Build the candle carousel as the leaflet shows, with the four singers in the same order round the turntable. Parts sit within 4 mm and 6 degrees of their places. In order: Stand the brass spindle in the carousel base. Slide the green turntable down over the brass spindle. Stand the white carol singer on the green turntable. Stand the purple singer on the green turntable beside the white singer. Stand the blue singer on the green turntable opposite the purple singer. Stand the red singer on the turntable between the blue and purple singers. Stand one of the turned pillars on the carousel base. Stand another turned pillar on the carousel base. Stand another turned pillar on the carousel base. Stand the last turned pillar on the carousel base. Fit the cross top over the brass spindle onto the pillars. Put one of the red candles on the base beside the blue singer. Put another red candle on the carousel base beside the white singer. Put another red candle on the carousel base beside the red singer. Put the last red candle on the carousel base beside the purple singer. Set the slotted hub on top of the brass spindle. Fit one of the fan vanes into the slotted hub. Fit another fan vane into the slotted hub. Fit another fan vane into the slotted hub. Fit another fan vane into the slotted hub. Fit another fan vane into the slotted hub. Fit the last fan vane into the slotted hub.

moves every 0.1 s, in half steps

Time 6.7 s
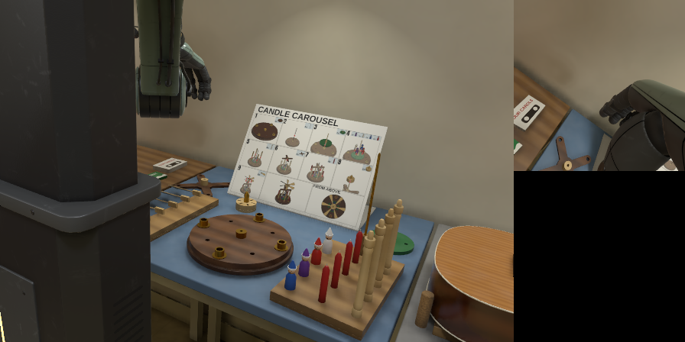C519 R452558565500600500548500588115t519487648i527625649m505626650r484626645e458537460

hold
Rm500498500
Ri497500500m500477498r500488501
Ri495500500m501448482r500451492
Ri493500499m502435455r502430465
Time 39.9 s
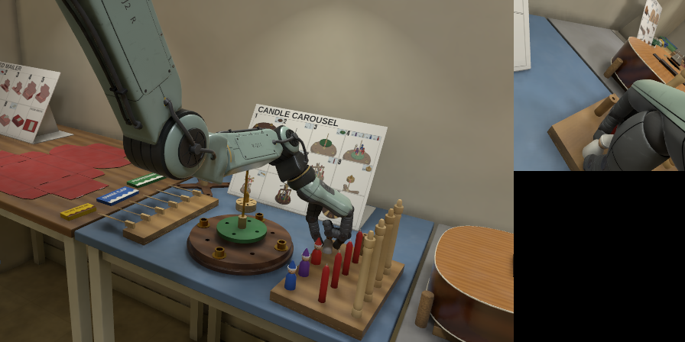C519 R553619473505600499599495487008t520537649i521576650m508552590r486548580e473544402

Rt500504500i501495500
Rt500502499i500498499m500500499
Rt500506498i500494498m500500497r500501497
R500498500t501510497i501491497m500500496r500500496
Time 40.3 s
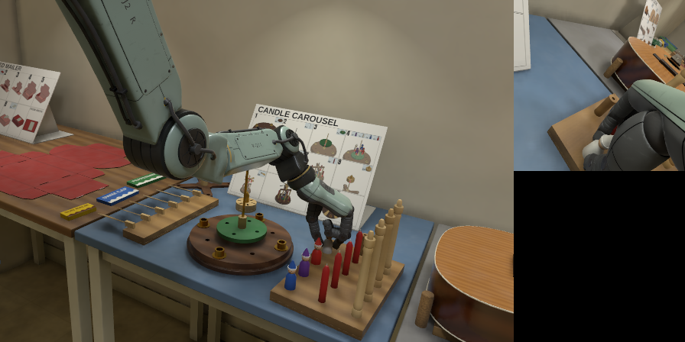C519 R553619473505600499599495487007t520537649i521575650m508553589r486548579e473544402

R500492500m500500496
R499484498i502491497m500500496r500500497
R498478497m500500496r500500497
R495468496500498500500m500500496r500500497
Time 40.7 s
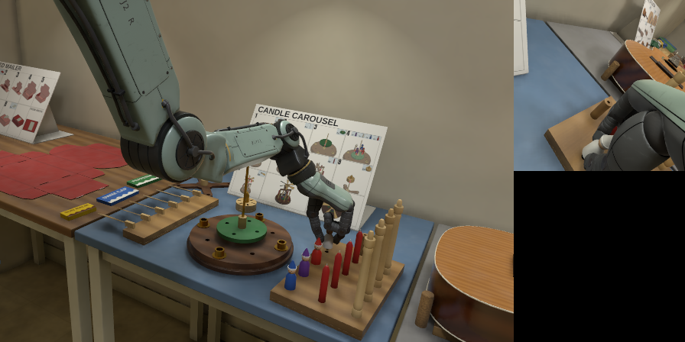C519 R553615472505600500599495488006t520538648i522574650m508553583r486548574e472545401

R488458496i501491498m500500496r500501497
R472442494502496499500m500500496r500501497
R451432491502496499500
R425434491501496502500t501510497m500500497r500501497
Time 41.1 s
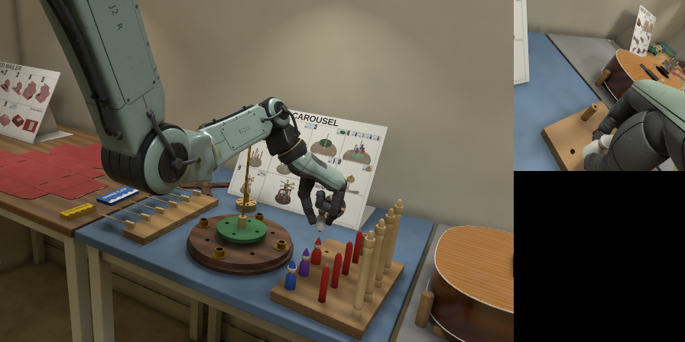C519 R544602471506600501599494490006t520538648i522574650m508553579r486549571e467548395

R406440491501496502500
R396460493500494500500m500501498r500501498
R391480493498494501500m500501498r500501498
R394504496498494501500
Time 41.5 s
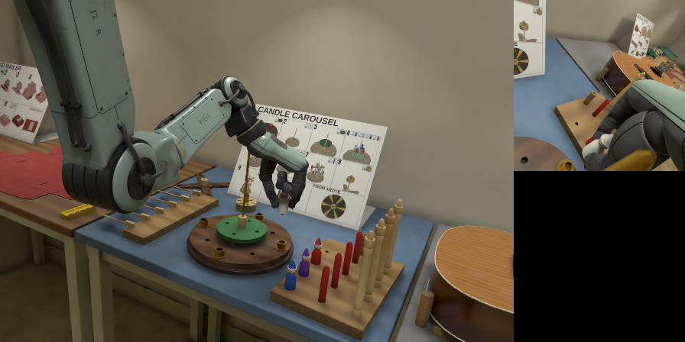C519 R521594469506600502600494494006t520539648i521574650m508554576r486551568e458552386

R396522500498492501500
R406532505497492502500
R420536508497494502500
R441538511497496502500
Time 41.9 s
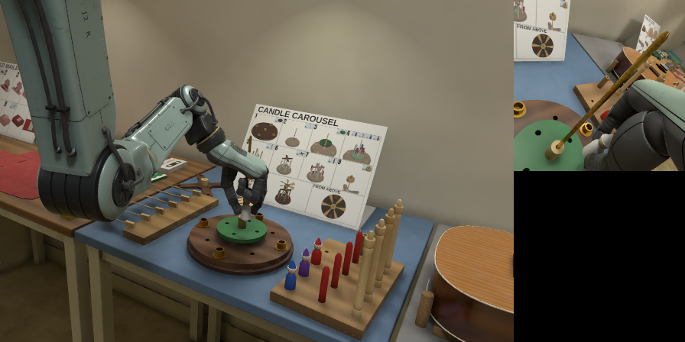C519 R502601470507600501600493500006t520539648i521574650m508554575r486551567e452553381

R459538514498496504500
R480532510
R494528502
R499516498
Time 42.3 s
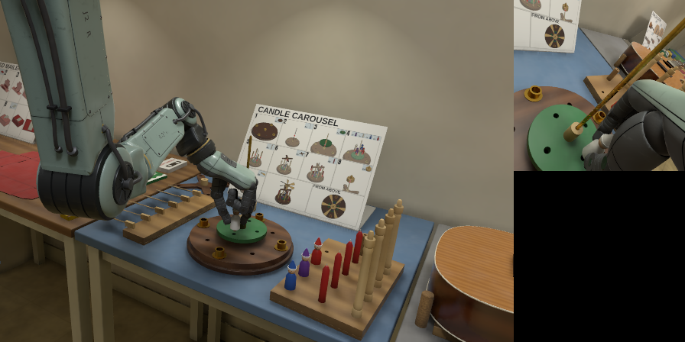C519 R498608471505600500600495501006t520539648i521574650m508554575r486551567e451553381

R499504498500500500500
hold
hold
hold
R498502501501500497500
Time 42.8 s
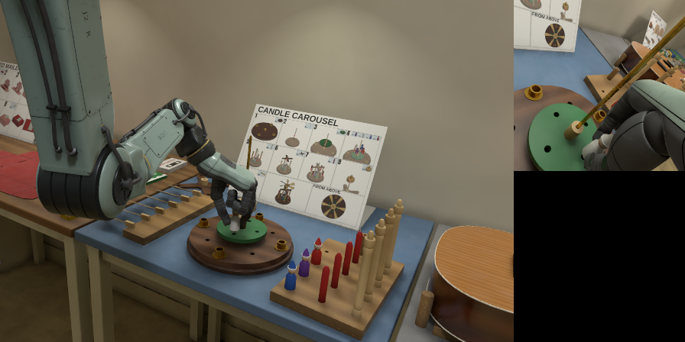C519 R498608471505600500600495501006t520539648i521574650m508554575r486551567e451553381

R498504501
R500506500501502497500
R500508500
R500508500
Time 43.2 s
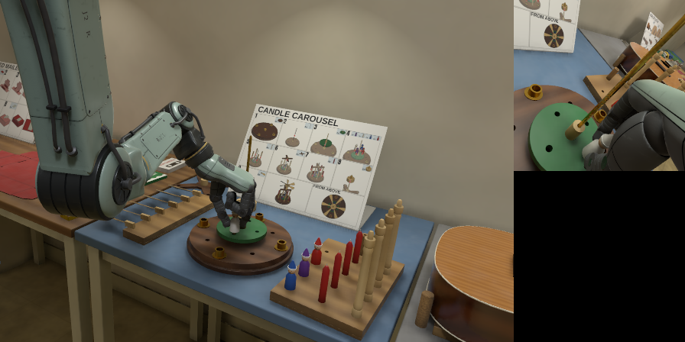C519 R498609471507600500600493500006t520539648i521574650m508554575r486551567e451553381

R502506499t502509498r500501500
R502508499
R500508500
R500504500
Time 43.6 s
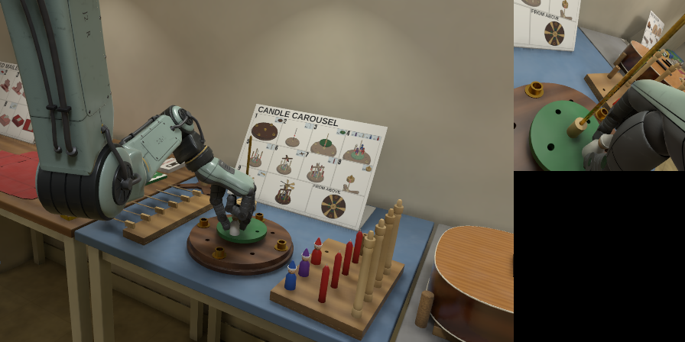C519 R498611471507600500600493500006t521538648i521574650m508554575r486552567e451553381

R500502500
hold
hold
R500498500t501507498i501493498
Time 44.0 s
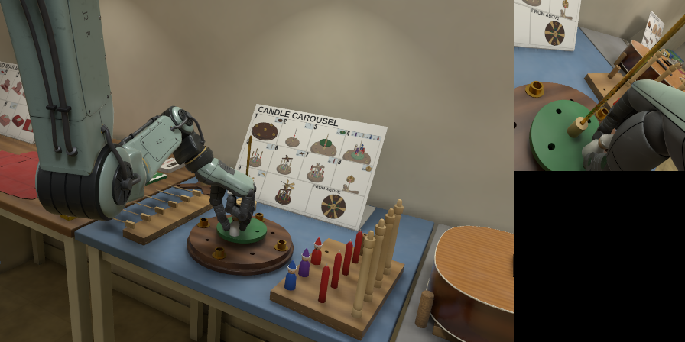C519 R498611471507600500600493500006t521538648i521574650m508554575r486552567e451553381

Rt500502499i500498499
Rt500499500i500501500
hold
Rt500499500i500501500
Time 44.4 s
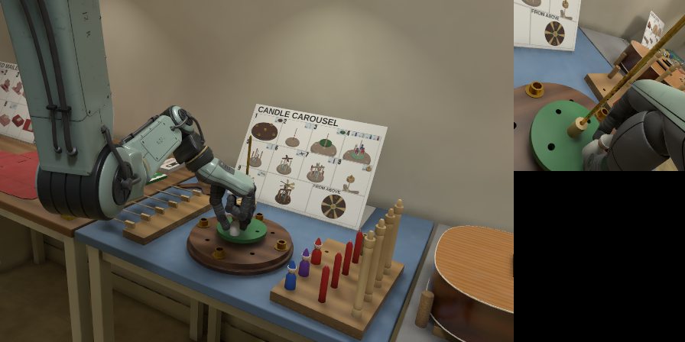C519 R498611471507600500600493500009t520537649i521576650m508554575r486552567e451553381

Rt500499500i500501500
Rt500497500i499503500
R500496500t500494500i499506500m500498503r500498503
R500486500t500493500i499507500m500499505r500497507
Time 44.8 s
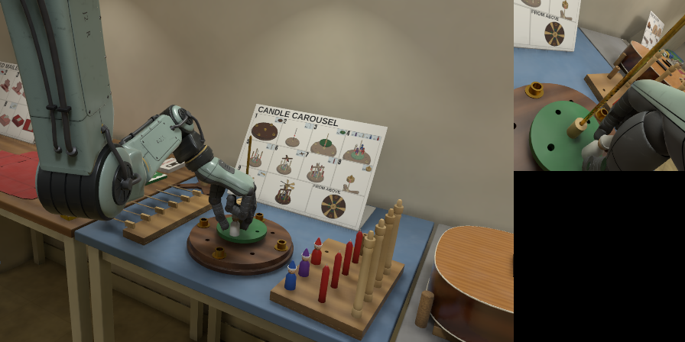C519 R498610471507600500600493500014t520533649i521580650m508553577r486551569e451553381

R499474498t499495500m500499510r500497508
R499456498m500500510r500498508
R500444500m500498505r500500506
R504448495m500500503r500500504
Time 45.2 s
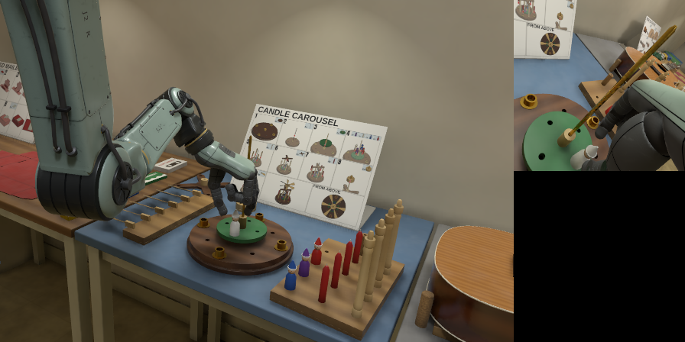C519 R498600471507600500600493500019t520529649i520584650m508551587r486548578e451553381

R510460486m500501503
R527472468500502500500m500501502
R549480450501506502500m500501502
R572490438503508501500
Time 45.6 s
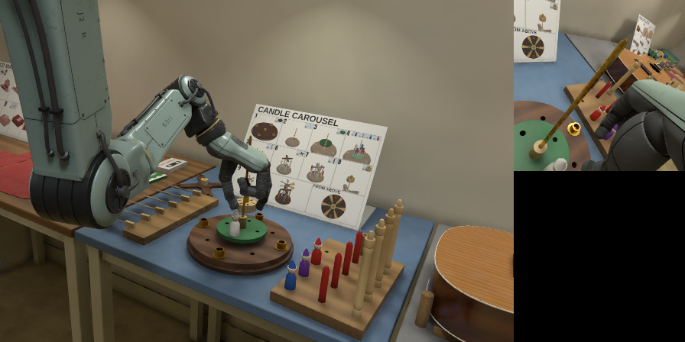C519 R506594463507600501600494497020t519529649i520584650m508552589r486548580e451553377

R586500434503508501500
R592510439501510502500
R592520447500514500500
R581528460499516498500
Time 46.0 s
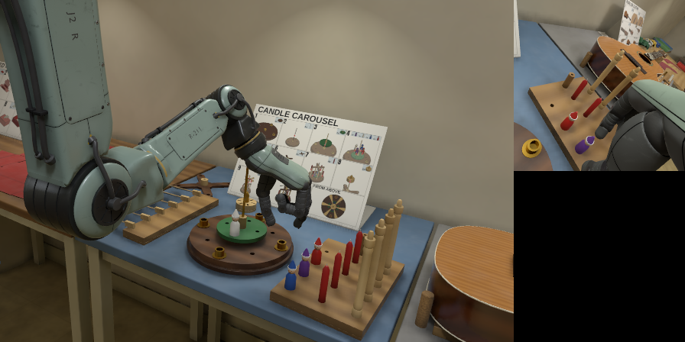C519 R526597450505600502599495488020t519529649i520584650m508553589r486548580e452554372

R568532473497516499500
R552534486494514499500
R537534495496510498500
R519532500
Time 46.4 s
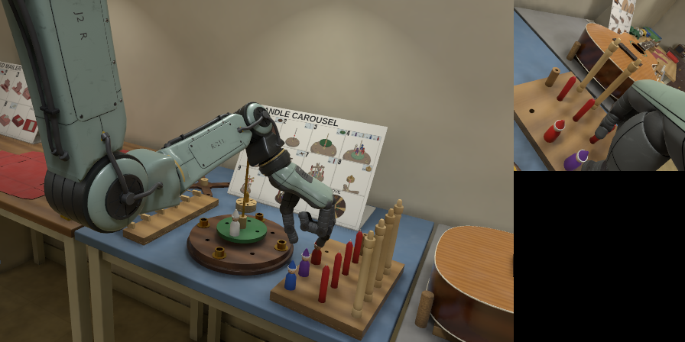C519 R537605447504600499598495480020t519529649i520584650m508553589r486548580e456553376

R504526500499502498500
R498514501
hold
hold
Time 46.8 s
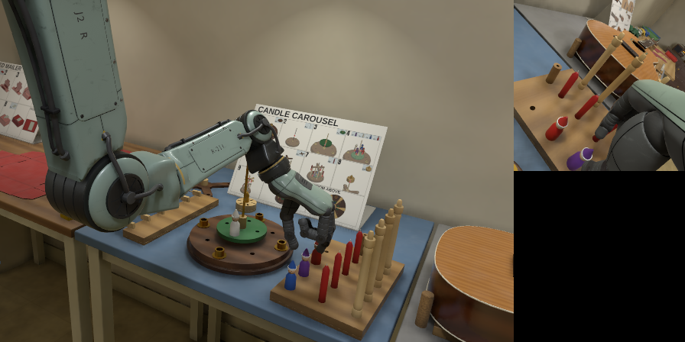C519 R537607447505600498598495479020t519529649i520584650m508553589r486548580e456553377

hold
R501516502
R499530503
R500538500
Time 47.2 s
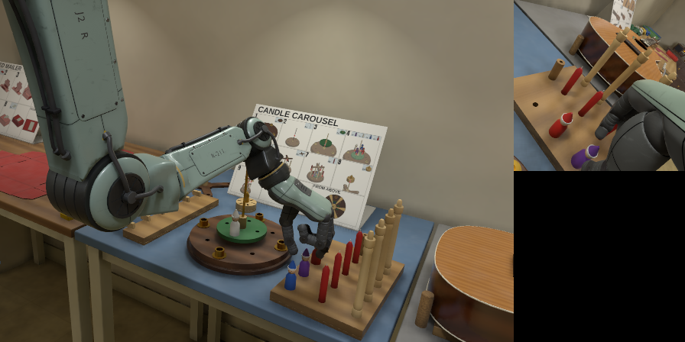C519 R537612447505600498598495479020t519529649i520584650m508553589r486548580e457553377

R500540500
R500534500
R500524500t500501500i500497500
R500514500t500505500i500494500
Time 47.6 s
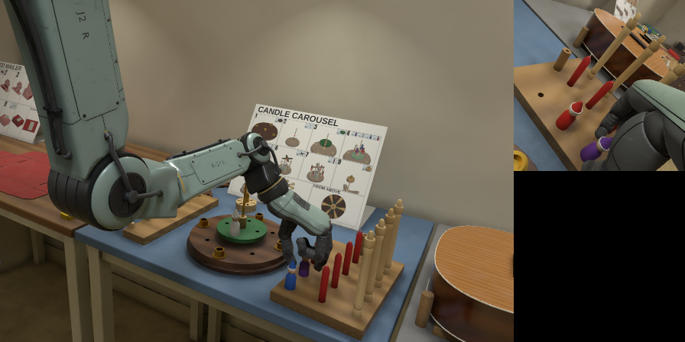C519 R537619447505600498598495479019t519529649i520583650m508553589r486548580e457553377

R500506500i500494500
Rt500504500i500494500
Rt500504500i501494500
R500500500i501494500
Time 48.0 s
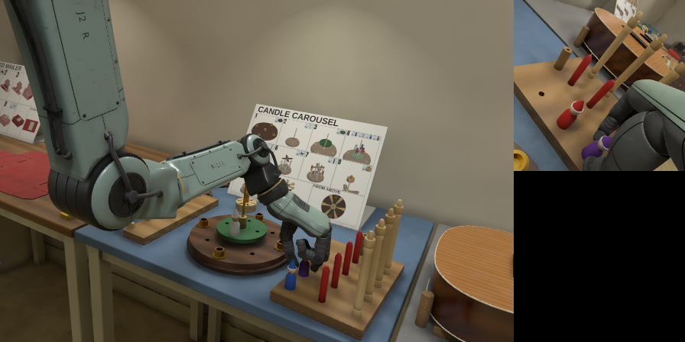C519 R537619447505600498598495479010t520535649i521575650m508553589r486548580e457553377

Rt500504500i501494500
Rt500499500i500498500
Rt500503499i500495498m500500499r500500499
Rt500507498i501492497m500500496r500500497
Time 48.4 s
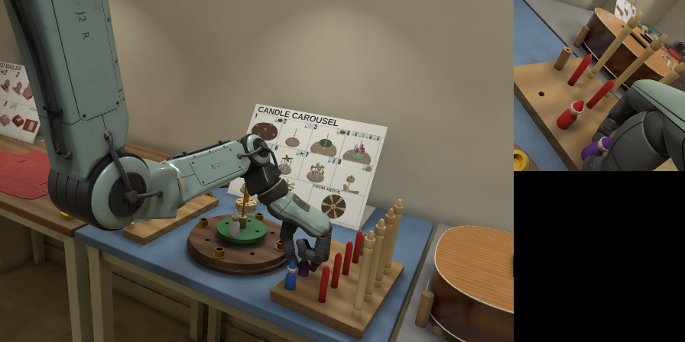C519 R537619447505600498598495479008t520535649i521572650m508553589r486548579e457553377

Rt501511497i502490497r500500496
R500496500m500500496
R500490500m500500496r500500497
R500484500m500500496r500500497
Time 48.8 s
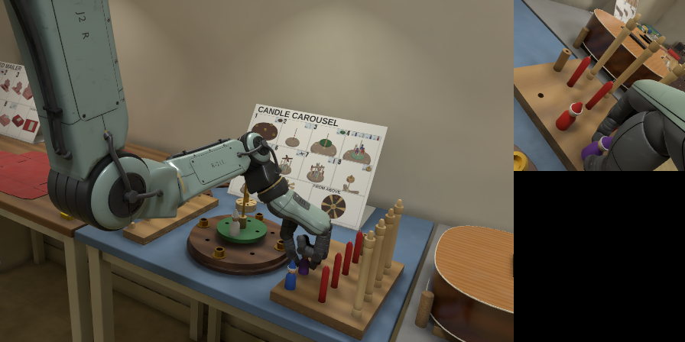C519 R537618447505600498598495479007t519536648i522572650m508553584r486548575e457553377

R498480501m500500496r500500497
R496474505500494500500m500500496r500501497
R495468510500486500500r500501497
R486468519500472500500m500500497r500501497
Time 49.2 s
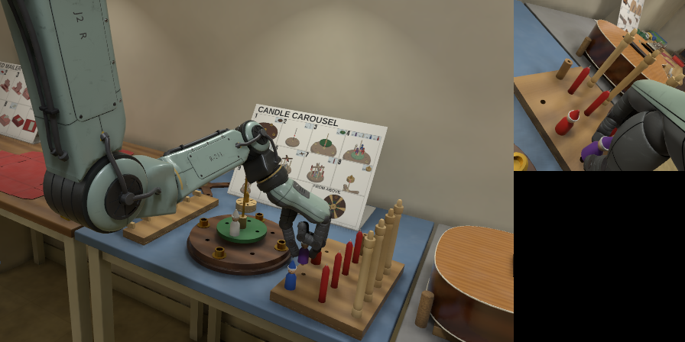C519 R536611449505600499599494487007t519536648i522572650m508553579r486549571e456553376

R478472528500456500500m500500497r500501497
R470476535501440502500
R466478540501432502500
R465482539502432499500t502510498m500501499r500502499
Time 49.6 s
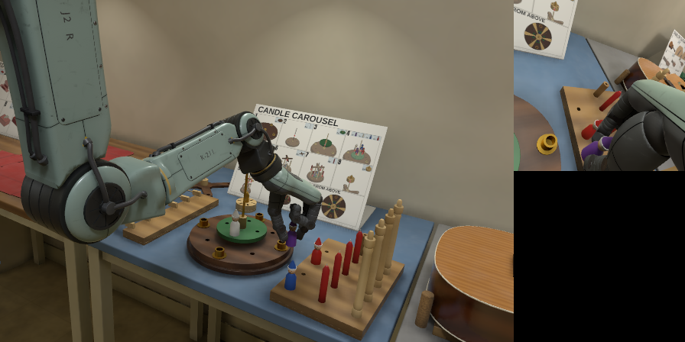C519 R528606457505600501594495533007t519536648i522572650m508553576r486550568e452554370

R467484538502434499500
R466486536501436502500
R469488536501438502500
R470490535503438501500
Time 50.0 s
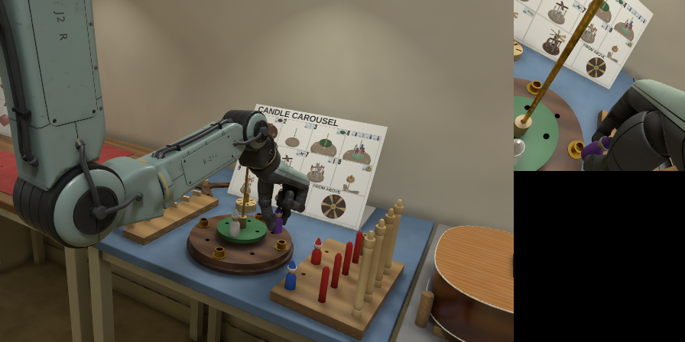C519 R520603465504600503568495573007t520537648i522572650m508554576r486552568e451554368

R472490534503438501500
R474492533501440502500
R476496534502442503500
R475502532502446503500
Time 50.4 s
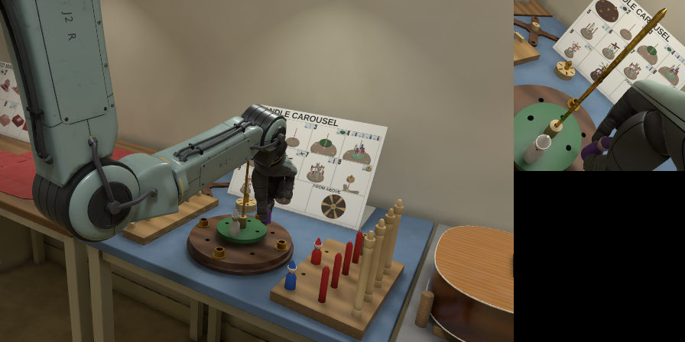C519 R514602472502600505529494596007t520537648i522572650m508554576r486552568e455554372

R478508528501454502500
R481514522501464502500
R489520512499478503500
R498524504
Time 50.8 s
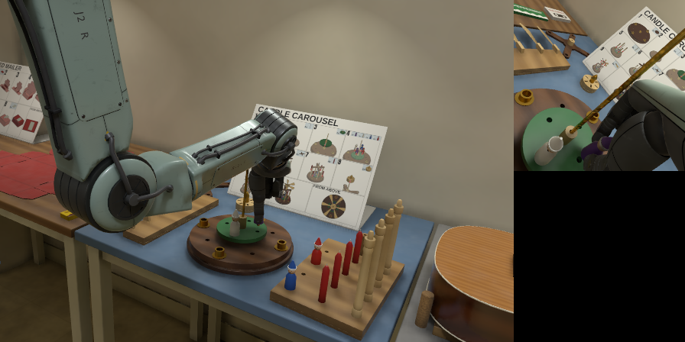C519 R511605476501600505507495600007t520537648i522572650m508554576r486552568e459553377

R500518500
hold
hold
hold
R500502500502500499500
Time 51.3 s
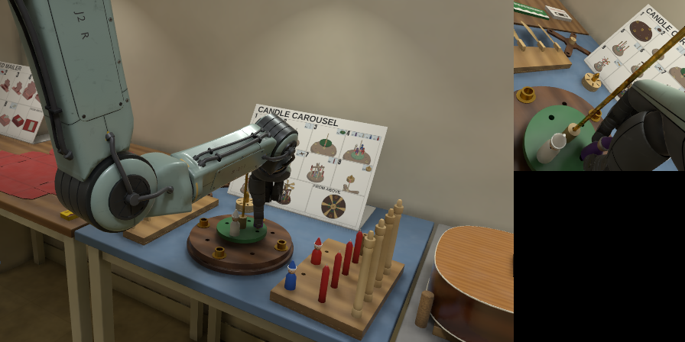C519 R511607476500600505506495600007t520537648i522572650m508554576r486552568e459553377

R497506499504500500500
R497508499
R499508498
R500506500
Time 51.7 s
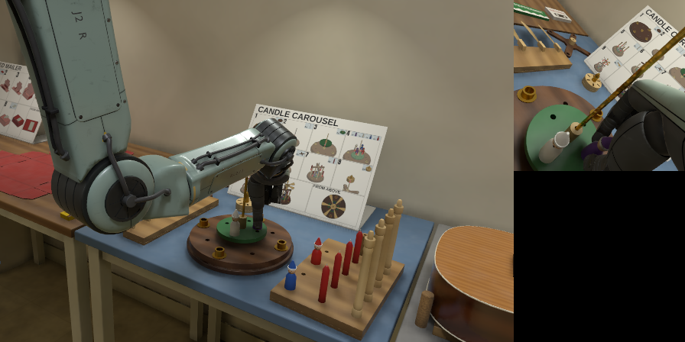C519 R511608475500600507506493600007t520537648i522572650m508554576r486552568e458553376

R500508500
R500508500
R500508500
R500506500
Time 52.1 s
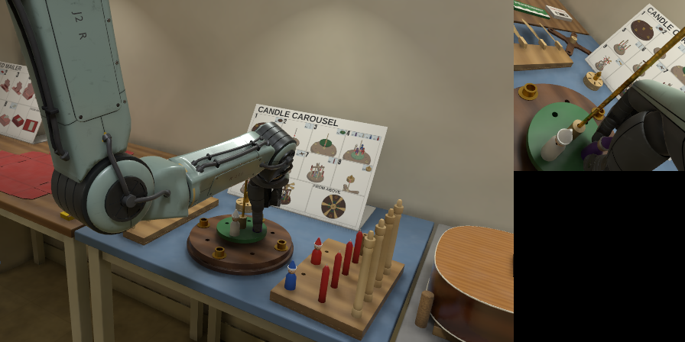C519 R511610475500600507506493600007t520537648i522572650m508554576r486552568e458553376

hold
hold
R499500498501506502500
R498498497501512502500
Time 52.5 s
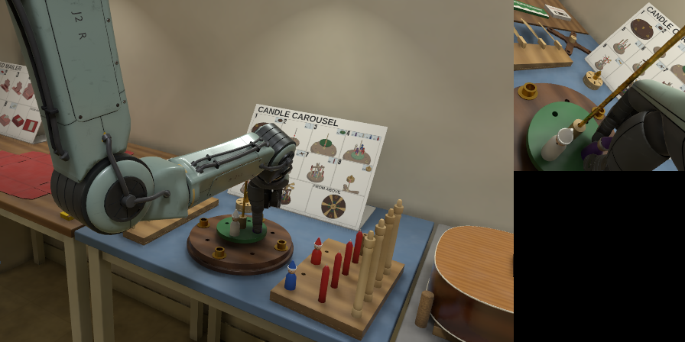C519 R511611475500600507508493599007t520537648i522572650m508554576r486552568e458553375

R496498493500520500500
R492500491500528500500
R491500489500538500500
R490500488499544498500
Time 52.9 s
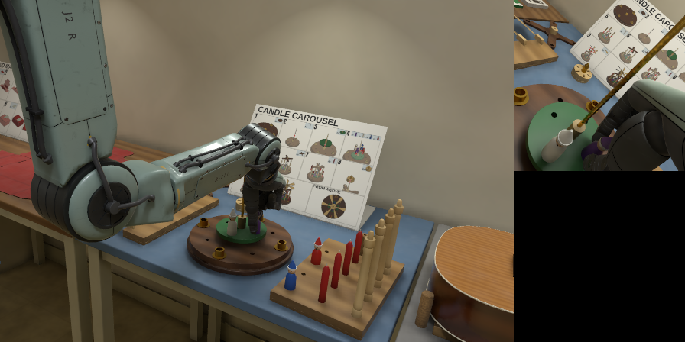C519 R509610474501600507529493595007t520537648i522572650m508554576r486552568e453554371

R488502489499544498500
R488500489500544500500
R487498491500544500500t503509498
R486500492500544500500
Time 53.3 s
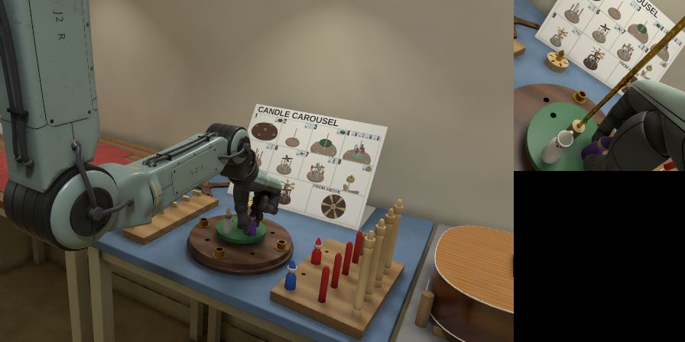C519 R507610472503600506560493580007t520537648i522572650m508554576r486552568e449554366

R485500495500544500500
R485500495499546498500
R483502496499548498500
R482502497500550500500
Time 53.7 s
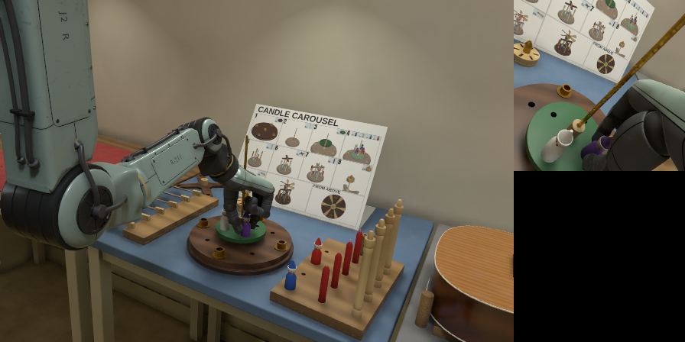C519 R504611470506600505584492554007t521536649i522572650m508554576r486552568e449554366

R482500497500550500500
R483500499498548501500
R485500502498546501500
R486500504498542501500
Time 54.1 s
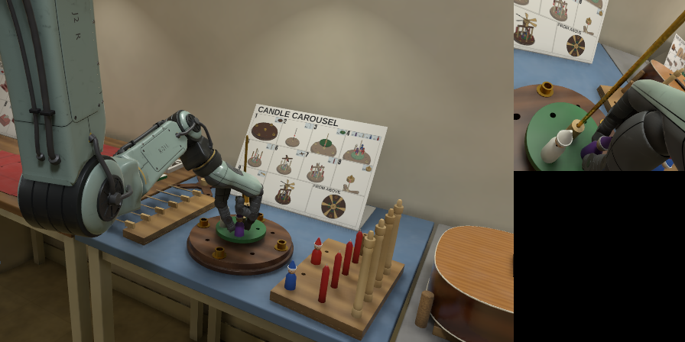C519 R501610470508600503598492519007t522536649i522572650m508554576r486552568e450554373

R488502503498536501500t500510497
R490502504498528501500
R492500503498522501500
R493498504499518503500
